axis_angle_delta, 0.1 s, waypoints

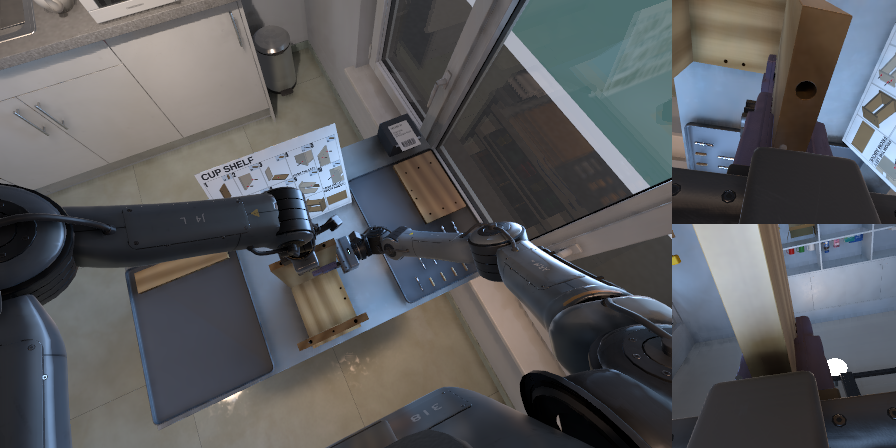R 376 -26 134, 0 100 0, -100 0 0, 20. L 376 -13 269, 0 -1 -100, 100 -1 0, 20. Base. Camera 209 -21 965, 30 -13 -94, -40 -92 0

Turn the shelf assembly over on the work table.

right position: 0.0 0.0 -1.0; rotation: -0.83 0.03 0.56 0.6; gripper: 0.0
left position: -0.2 0.1 -1.5; rotation: -0.43 0.19 0.88 0.4; gripper: 0.0
base: 0.0 0.0 0.0
